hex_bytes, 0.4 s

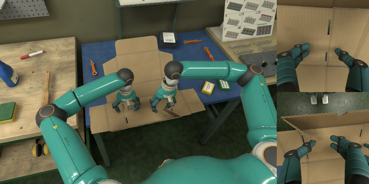R 126 686 458, -8 100 -6, -97 -9 -21, 39, tips 0 -29 146, 12 27 147, -12 28 147. L -40 740 485, 0 100 1, -97 1 -24, 68, tips 0 42 145, 12 -42 146, -12 -46 146. Base. Camera 1608, 2 78 63, 100 -3 0

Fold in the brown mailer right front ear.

7F180C811800800800AE88007EE801800800800800800800800800800800800800704800800800800800800800800800800800800
